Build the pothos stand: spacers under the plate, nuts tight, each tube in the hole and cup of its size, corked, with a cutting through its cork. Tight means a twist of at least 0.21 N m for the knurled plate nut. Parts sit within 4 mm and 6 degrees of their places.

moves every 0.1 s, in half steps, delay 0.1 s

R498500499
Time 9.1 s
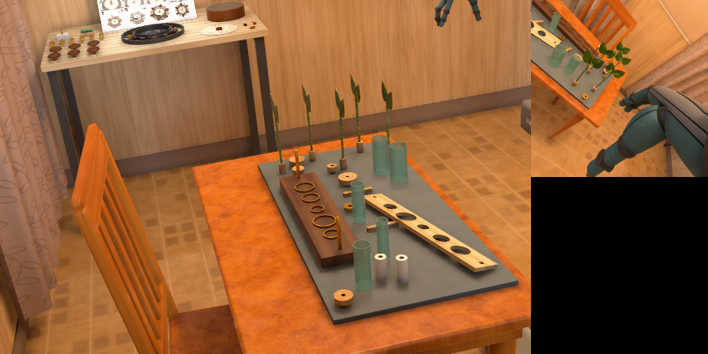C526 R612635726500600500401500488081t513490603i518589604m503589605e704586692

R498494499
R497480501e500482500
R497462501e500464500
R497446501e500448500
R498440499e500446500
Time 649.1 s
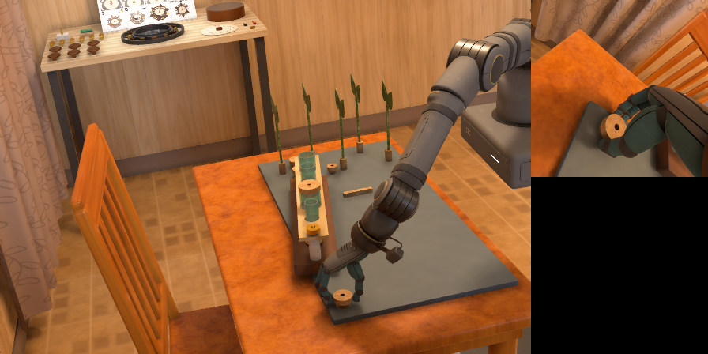C526 R513706538500600499400500509033t513516605i517561605m504561605e585618587

Rt500499500i500501500m500498500
Rt500505500i500498500m500500499
Rt501511498i500495499m500500499
hold
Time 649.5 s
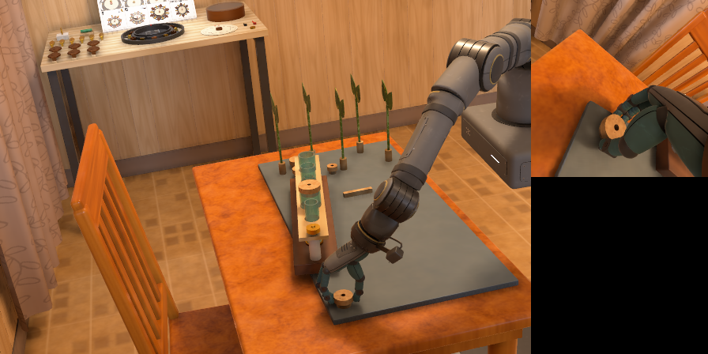C526 R513706538500600499400500509031t513516605i517561605m504560605e585618587

Rt500508498m500497499
Rt500507499i500494499
R500498502m500496499
R500494502t500508499
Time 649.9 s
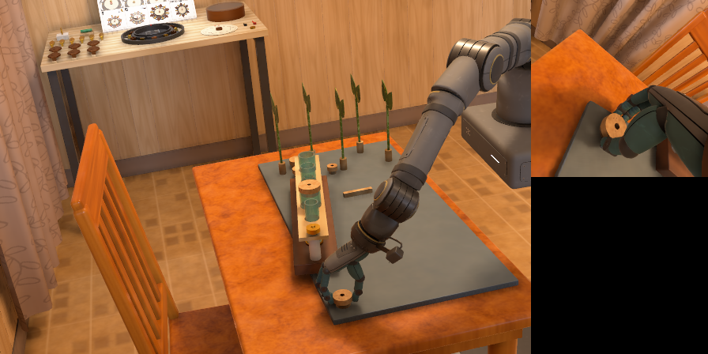C526 R513706538500600499400500509030t513518604i518561605m504560605e585618587

R499488504i500494499m500497500
R499478504t501509499
R499472504
R501468504t501510498e508476498
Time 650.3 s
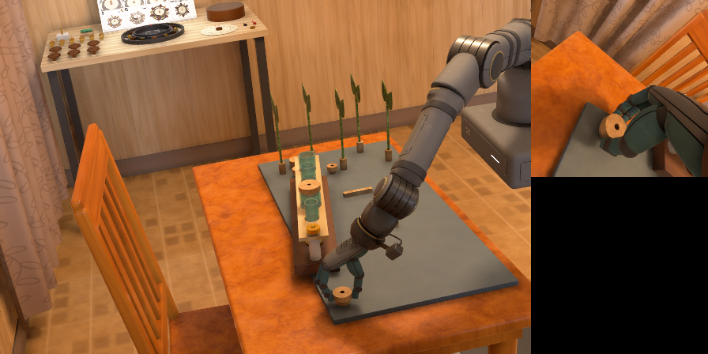C526 R513704538500600499400500509030t513517605i518560605m504559605e585617587

R499468504
R501474504i499493499
R500482502m500496499
Rt501510498
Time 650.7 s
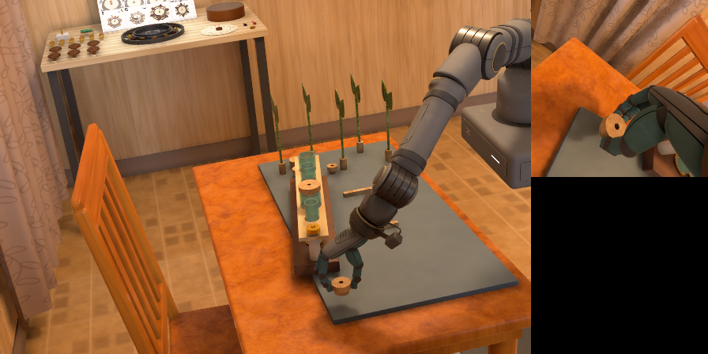C526 R513699538500600499400500509029t513518604i518560605m504559605e586613587

hold
hold
R501492504t501511498i500492498
R502486510
R506470517
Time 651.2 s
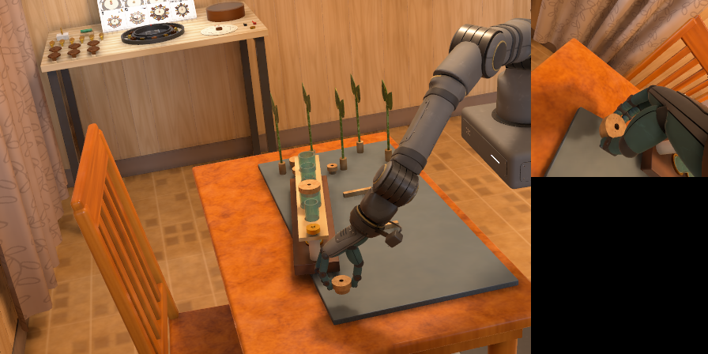C526 R513699538500600499400500509029t513518604i517560605m504559605e586612588

R507456525
R511440534
R513432544
R516430556
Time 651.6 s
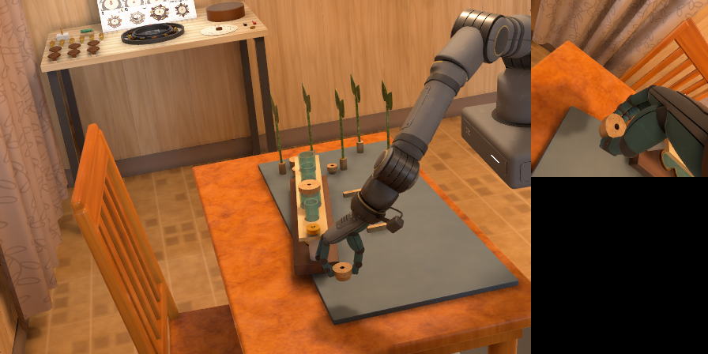C526 R514692542500600499400500509029t513518604i518560605m504559605e588604590

R518434568500502500500
R515442581500504500500e528426539
R509452594502506500500e529434541
R504460607502508498500e525440544
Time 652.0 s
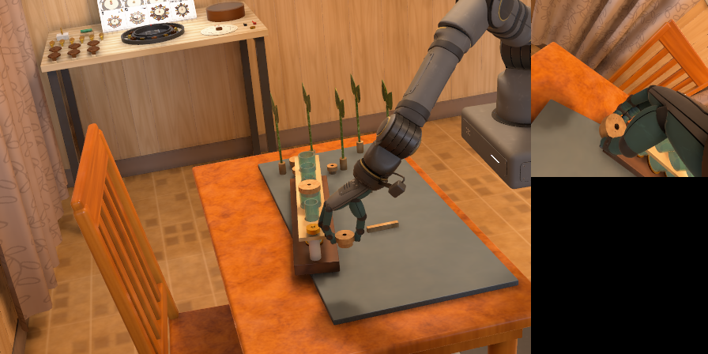C526 R517681552499600499401499510029t513518604i518560605m504559605e592589596

R501462616502508498500
R498464621500508500500
R494468622500508500500
R491472616500508500500
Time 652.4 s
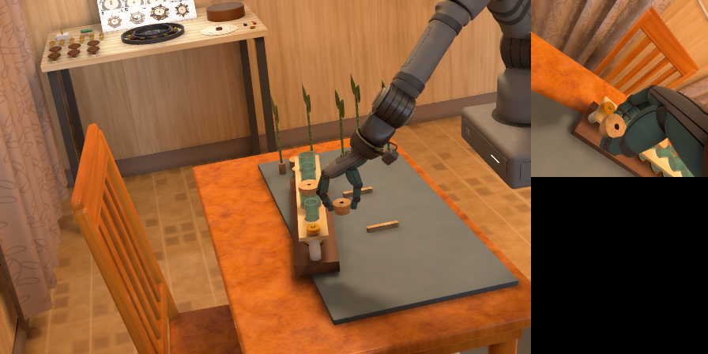C526 R517674571500600499401500514029t513518604i518560605m504559605e596579604

R488478609
R484486601502506500500
R481494598502506500500
R475500595500508500500
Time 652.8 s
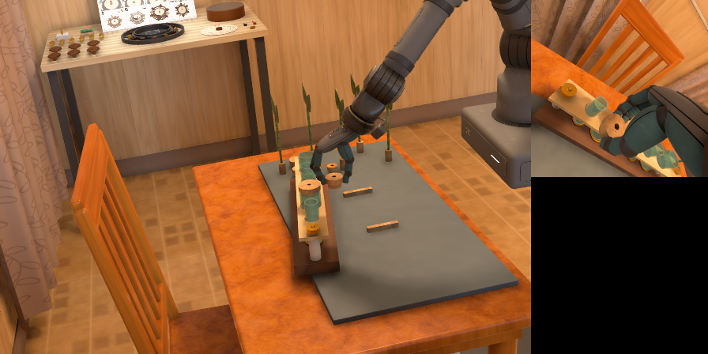C526 R516670590499600499402500518029t513518604i518560605m504559605e598573613

R470502592500506500500e486498523
R468502590500506500500
R468502590500506500500
R469502590500506500500
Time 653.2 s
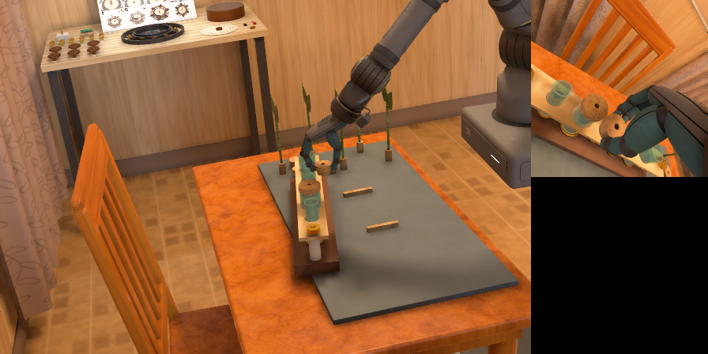C526 R511670606499600499402500522029t513518604i518560605m504559605e596573618

R471504588500506500500
R475508577500504502500
R479512566500504502500
R485514546
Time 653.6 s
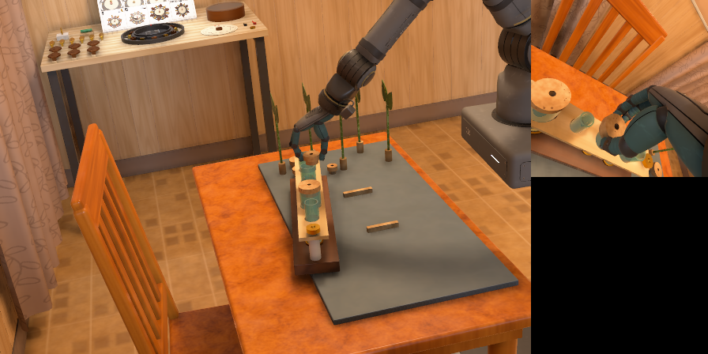C526 R506671621499600499403499525029t513518604i518560605m504559605e592573624

R490514531498502500500
R495512515
R497510507
hold
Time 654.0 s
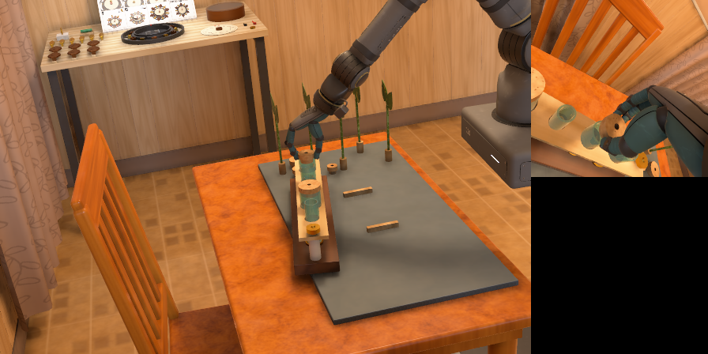C526 R504673628499600498404499526029t513518604i518560605m504559605e589575626

hold
hold
R500500500
R500502500
R500506500502500500500
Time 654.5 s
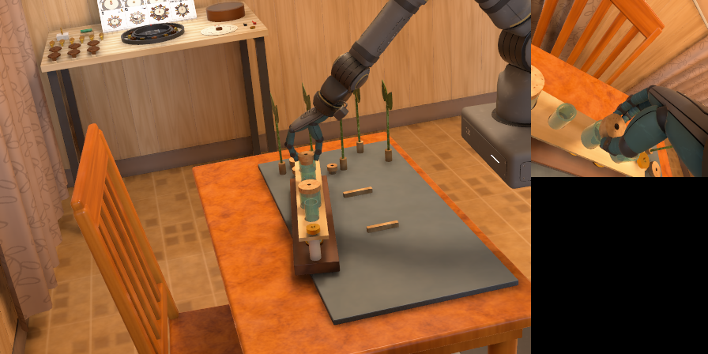C526 R504674628499600498404499526029t513518604i518560605m504559605e589575625

R500506498
R500506498
hold
hold
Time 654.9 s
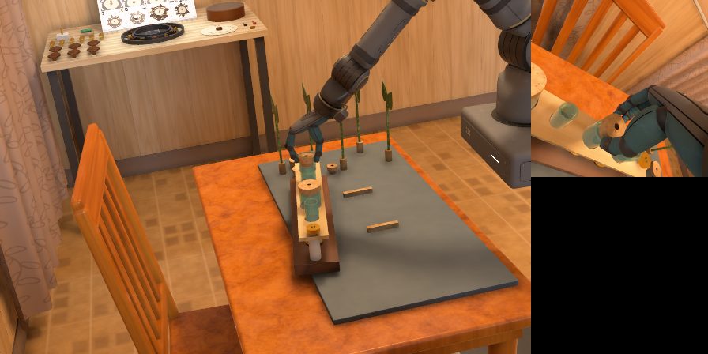C526 R504675627499600499404499526029t513518604i518560605m504559605e588576624

hold
R500502500
hold
R500504500
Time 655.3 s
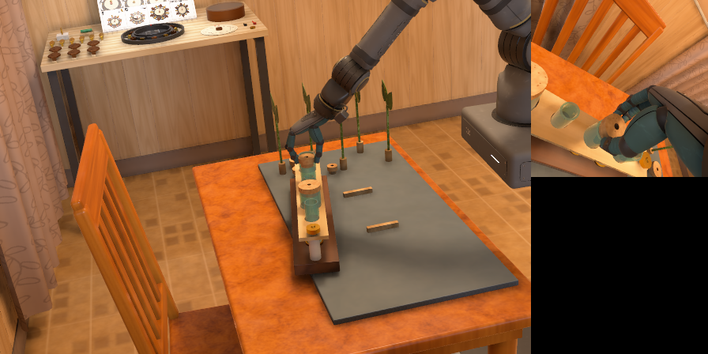C526 R504676627499600499404499526029t513518604i518560605m504559605e588576624

R500504500
R500506500
R498506500
hold
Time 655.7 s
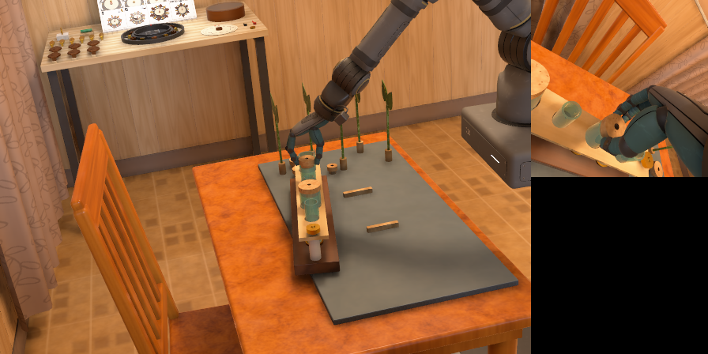C526 R504677627499600499404499526029t513518604i518560605m504559605e588576623

hold
R500500502
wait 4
R500500502
R500502502
R498506502
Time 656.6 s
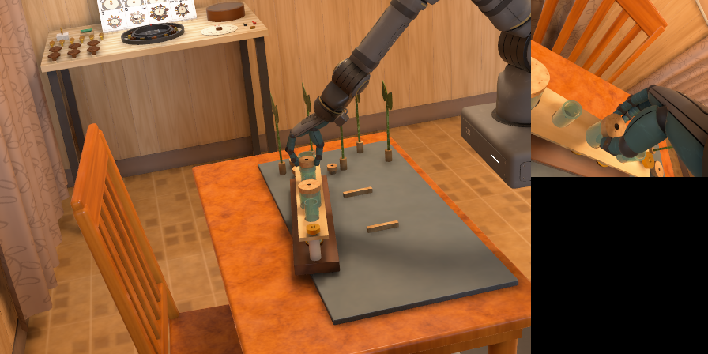C526 R504677627499600499404499526029t513518604i518560605m504559605e587577623

R498506502
R498506500
R500506500
R500508500
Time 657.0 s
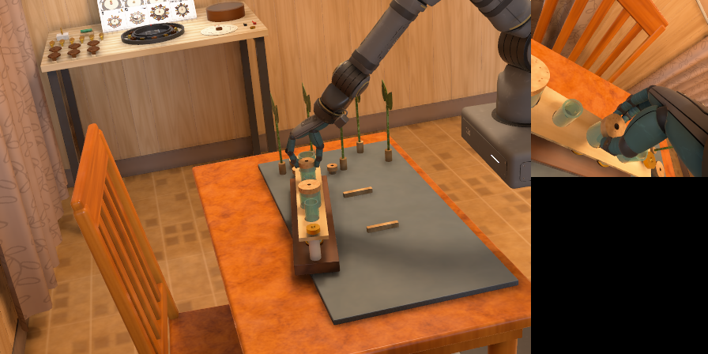C526 R504678627499600499404499526029t513518604i518560605m504559605e587577622

hold
R502508500
hold
hold
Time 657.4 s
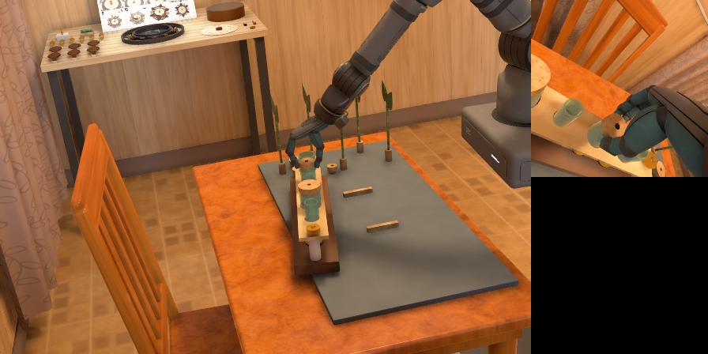C526 R504679627498600499404499526029t513518604i518560605m504559605e587578622

hold
R500504500
Ri499492498m500495498
hold
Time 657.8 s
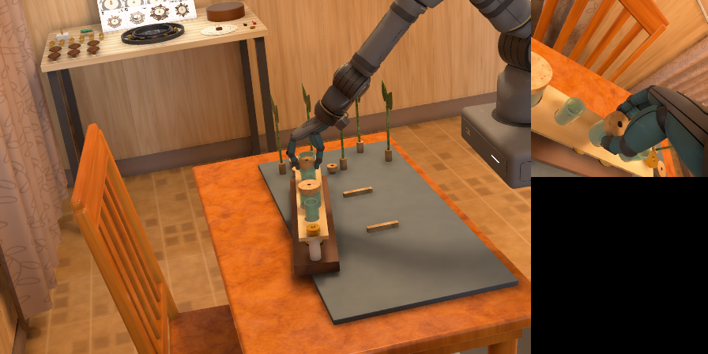C526 R504679627499600499404499526026t513520604i518559605m504558605e587578621

hold
Ri500493499m501497499
R498496500
R498494500
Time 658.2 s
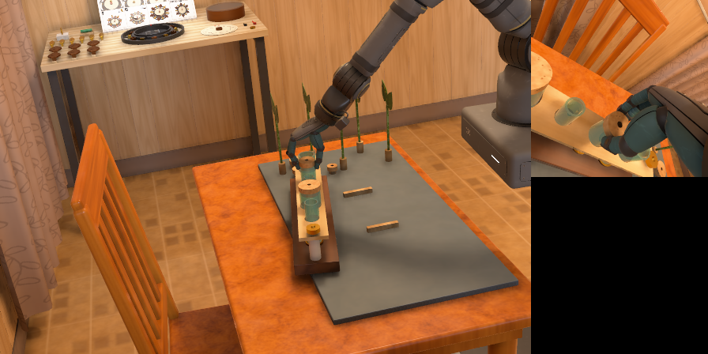C526 R504679627499600499404499526026t513519604i517558605m504557604e587578621

R498494500
R500494502
R500494502
R500494502
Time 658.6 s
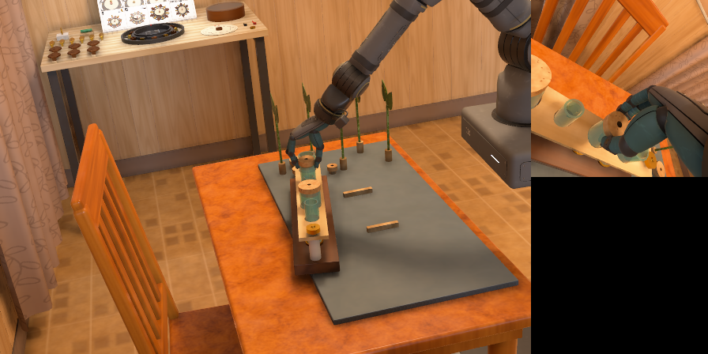C526 R504678627499600499404499526026t513519604i517558605m504557605e587577622

hold
R498496500
hold
hold
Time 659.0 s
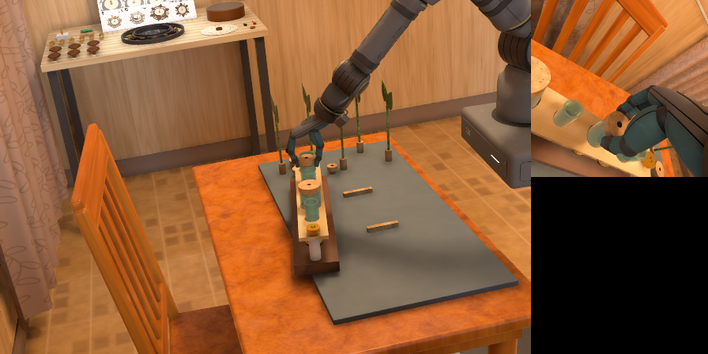C526 R504678627499600499404499526026t513519604i517558605m504557605e587577622

hold
R500502502
R500504502
R500508502
R500508502
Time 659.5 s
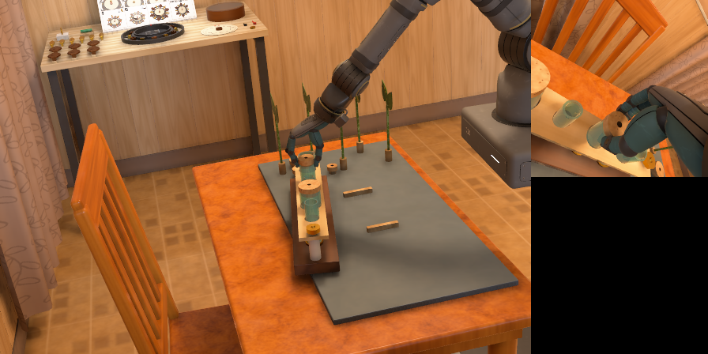C526 R504678627499600499404499526026t513519604i517558605m504557605e587577622

R500508502
hold
hold
hold
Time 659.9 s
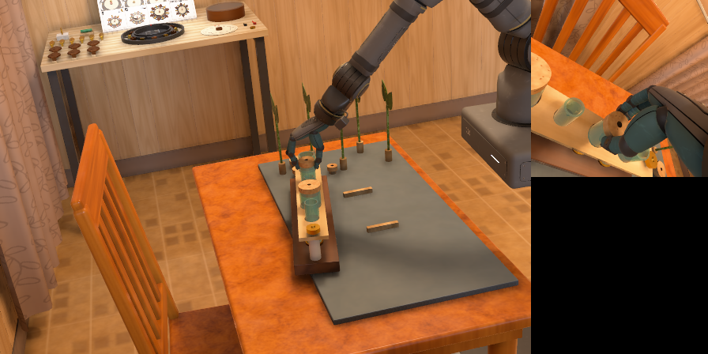C526 R504679627499600499404499526026t513519604i517558605m504557605e587578622

Rt500505499i500496499m500498499
Rt500499500i500499500m500499500
Ri500501500m500501500
Rt500499500i500502500m500502500
Rt500499500i500503500m500503500
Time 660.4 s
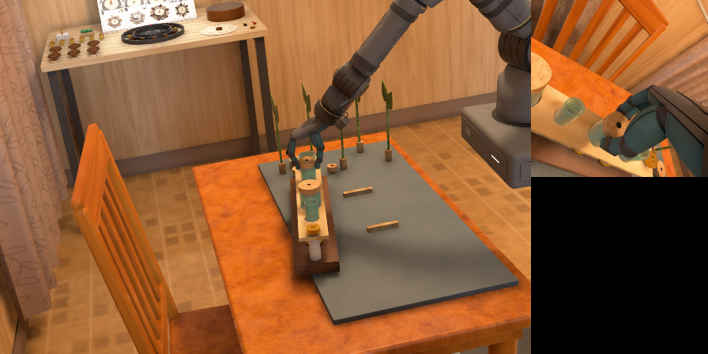C526 R504679627499600499404499526028t513517604i518559605m504557605e587578621

Rt500497500i500503500m500503500
Rt500492500i500508500m500509500
Ri500508500m500509500
hold
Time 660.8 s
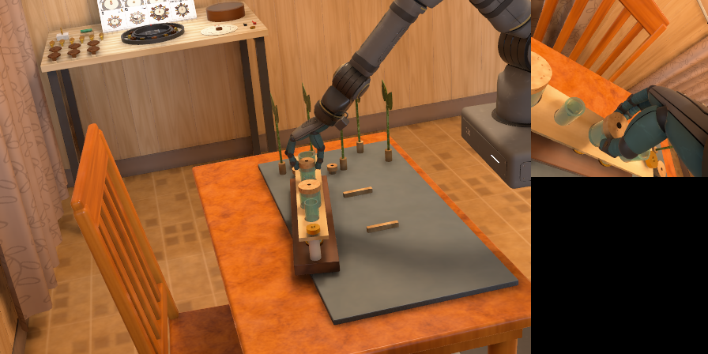C526 R504679627499600499404499526036t513514604i518563605m504562605e587578621

Rm499503501
hold
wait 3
R500496500
R500492500
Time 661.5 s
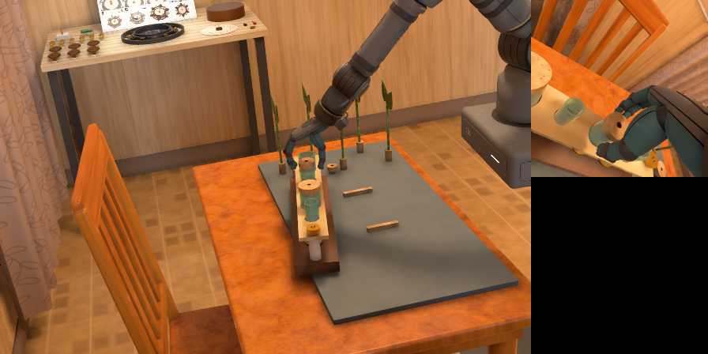C526 R504679627499600499404499526047t513509604i518569605m503569606e587578621

R500482500
R500474502500502500500e511488512
R502470508502506498500e515486511
R505470513502512498500t500501500i500499500m500499500e516488509
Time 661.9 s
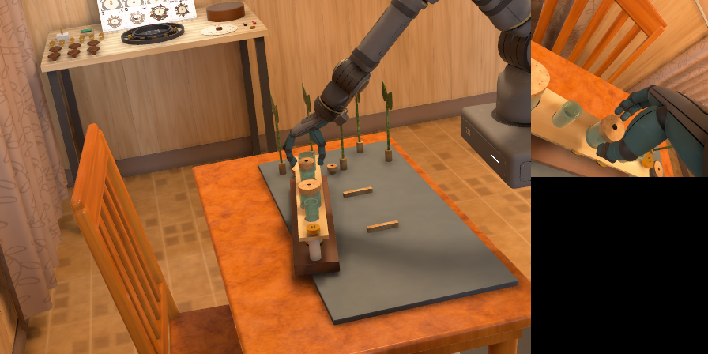C526 R504676627499600499404499527047t513509604i518569605m503569606e588577623

R506476521502520498500e513490502
R510482529504528497500
R514490536505534497500t500501500i500499500m500499500
R518494539505538495500t500502500i500498500m500498500
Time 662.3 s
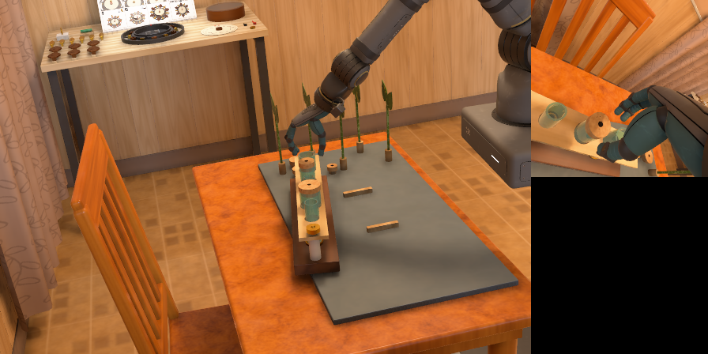C526 R505672631500600501408500539046t513510604i518568605m503569606e590575623

R521496541505540495500t500505500i500497500m500498499
R519496543505542495500t500502500i500498500m500498500
R519496541505542495500t500503500i500498500m500498500
R517498541503542493500t500507500i500495500m500497500
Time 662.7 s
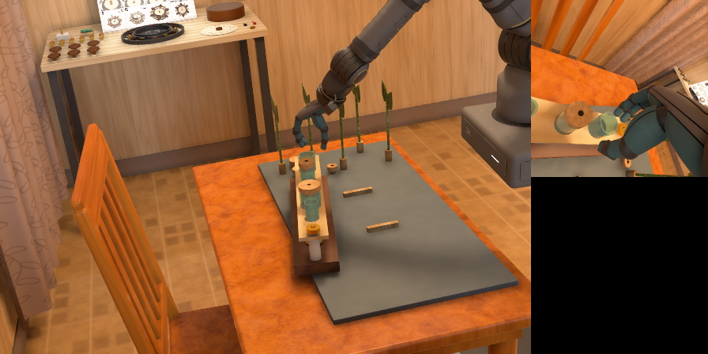C526 R509671638504600503420501560040t513513604i518566605m503566605e591575622

R519498543503542493500t500501500i500499500m500499500
R517498543503542493500t500505499i500496499m500498499
R517500543503542493500t500498500i500501500m500499500
R515506544503542493500t500499500i500501500
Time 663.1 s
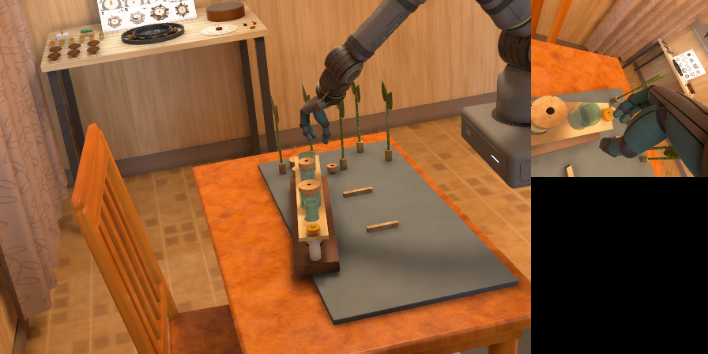C526 R512671645508600503437502578033t513518604i518562605m503564605e589575622

R516512550503542493500i500501500
R518518558501542494500t500499500e473518518
R520526565501542494500e469522527
R516534570501540494500e464526536
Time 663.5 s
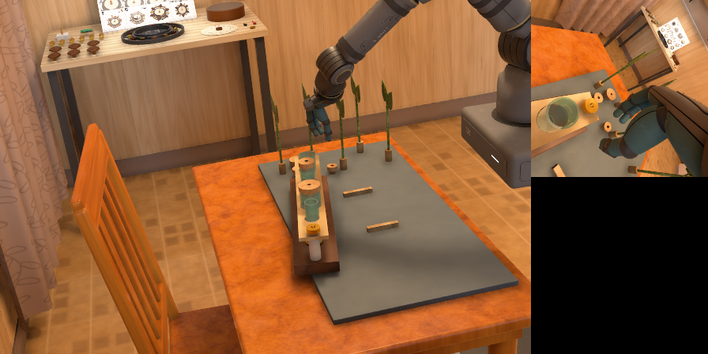C526 R515673654513599502459504591035t513516604i518563605m503564605e586578623

R517540572501538494500e461530539
R515542572499536494500e462530545
R514544567499530496500e465532540
R509548555499524496500e467534537
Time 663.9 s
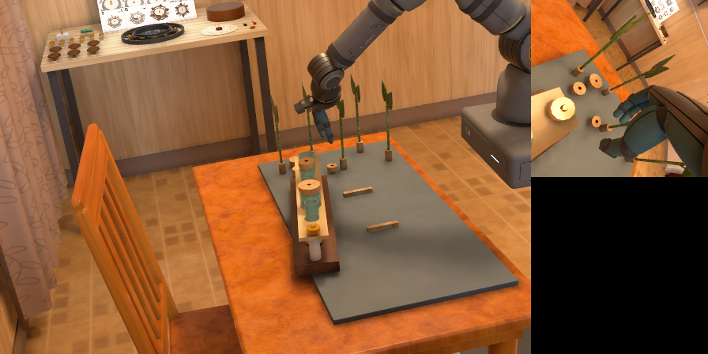C526 R518680666516599498482505598035t513516604i518563605m503564605e579583630

R506552540500514498500e472534530
R504556528e474532524
R503556524
R504556522
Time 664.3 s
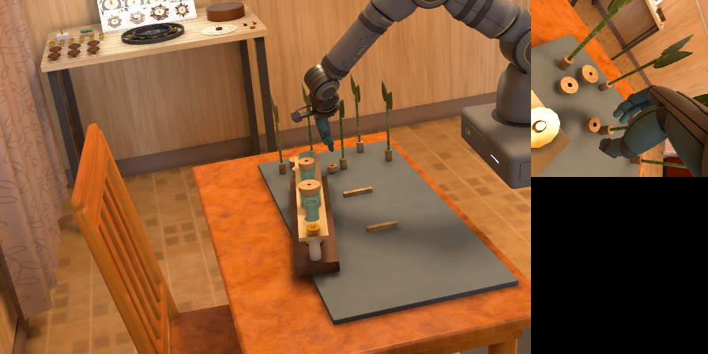C526 R519689673518598496490505599035t513516604i518563605m503564605e574588635

R502552520
R499546516
R498532513
R500520508
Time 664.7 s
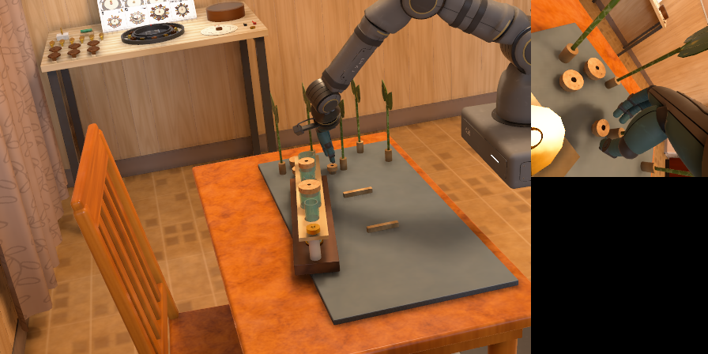C526 R520698676518598496490505599035t513516604i518563605m503564605e571594637

R499510506
hold
hold
hold
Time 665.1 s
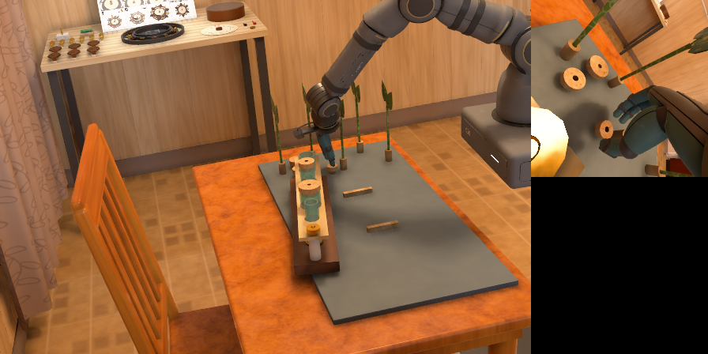C526 R520700677517598496490505599035t513516604i518563605m503564605e569596638

R500502500
R500506500
R500512502
R501518504
R501522504
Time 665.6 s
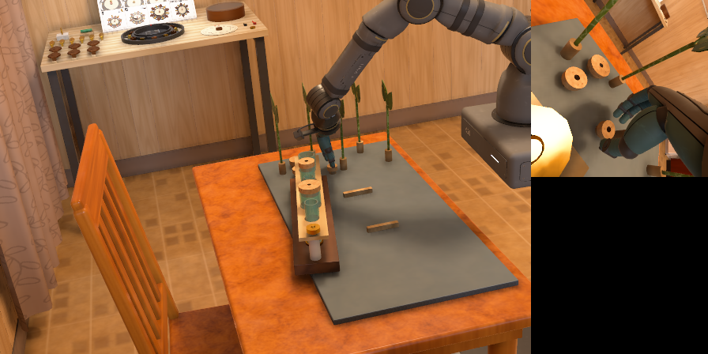C526 R520702677517598496490505599035t513516604i518563605m503564605e569597638

R503524504
R502518502
R503514504
hold
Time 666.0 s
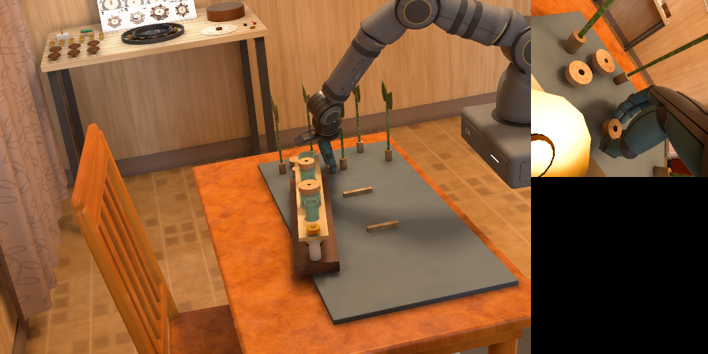C526 R520705677517598496490505599035t513516604i518563605m503564605e568599638

hold
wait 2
Rt500505500i500496500m500495500
hold
Rm500495500
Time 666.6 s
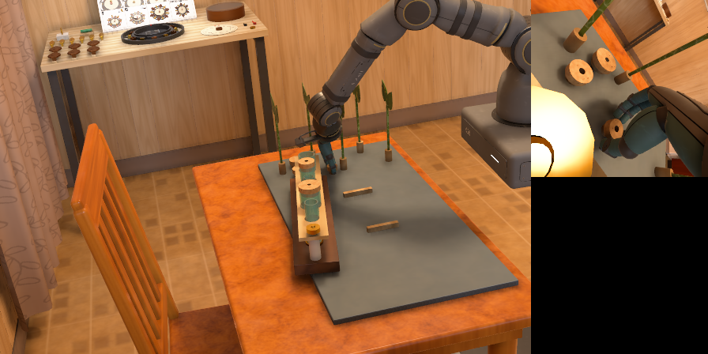C526 R520706678517598496490505599033t513516604i518562605m503562605e568600638

Rt500504500i500496500m500495500
Rm500495500
Rt500504500i500497500m500495500
Rt500499500i500497500m500495500
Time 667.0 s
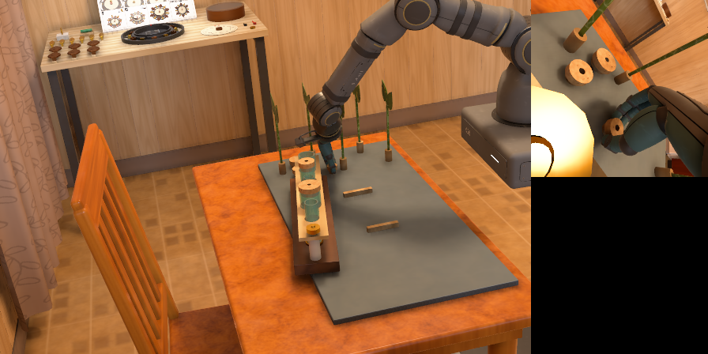C526 R520706678517598496490505599023t513521604i518557605m503556605e568600638

Ri500496501m500500499
Rt500504499i500499500m500499499
Rt501510498i500499499m500499499
Rt501511498i500498499m500497500
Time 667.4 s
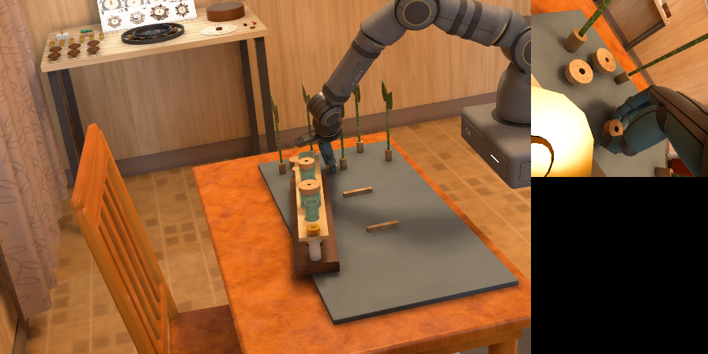C526 R520706678517598496490505599022t513520604i518555606m503554605e568600638

Rt500507498i500498499
Rt500505499i500496499m500496499
hold
R500498500
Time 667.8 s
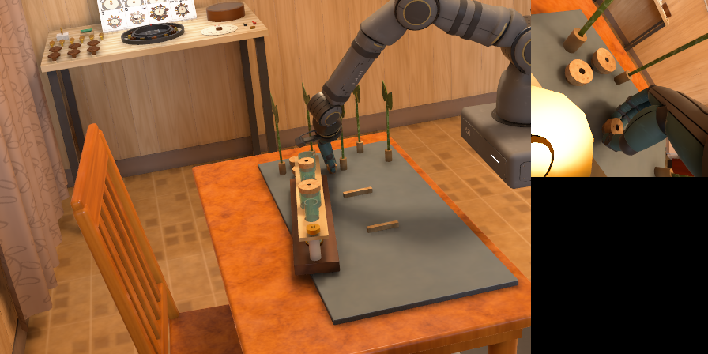C526 R520706678517598496490505599020t513523604i518556605m503555606e568600638

R500494500
R500488500
R500482498
R499476496
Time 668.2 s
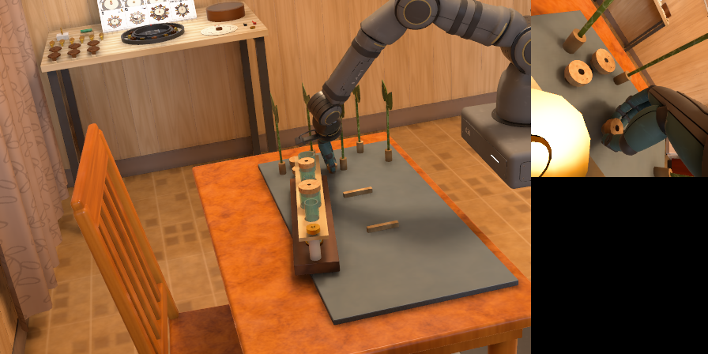C526 R520705678517598496490505599020t513522604i518556605m503554606e568599638

R499472494
R499474494
R499478496
R500486498
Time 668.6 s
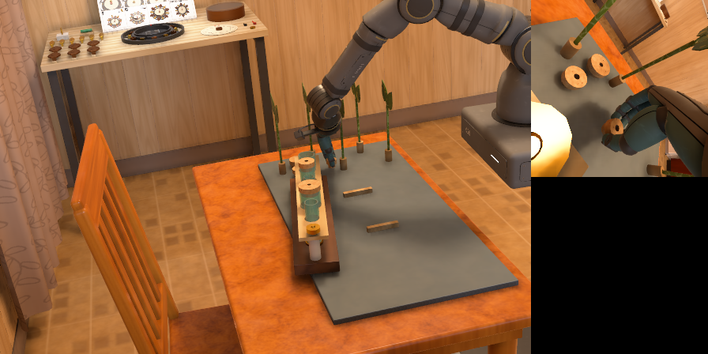C526 R520701677517598497490505599020t513522604i518556605m503554606e569596638

hold
hold
hold
R500494500e500498492
